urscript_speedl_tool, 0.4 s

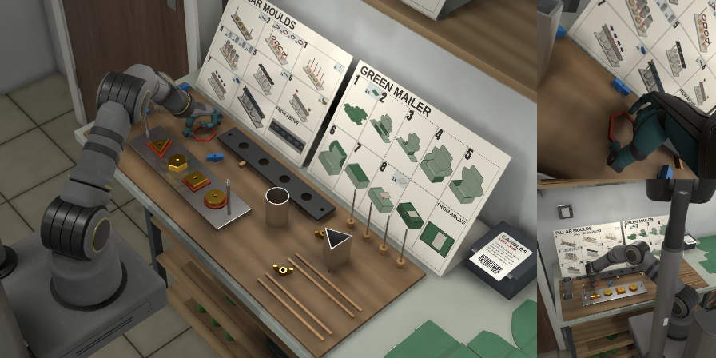R -151 1336 1485, 0 100 0, 88 0 48, 34, tips 13 7 94, 13 71 94, 5 37 62. Base. Camera 1349, 1 71 70, 100 -1 0

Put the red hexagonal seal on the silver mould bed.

speedl(in_tool([-0.002, 0.001, 0.006, 0.00, 0.00, 0.00]), a=5)
rq_move(168)
set_thumb([0.000, 0.011, -0.003])
set_index([0.000, -0.009, -0.004])
set_middle([0.000, 0.000, 0.000])
set_base([0.000, 0.000, 0.000])
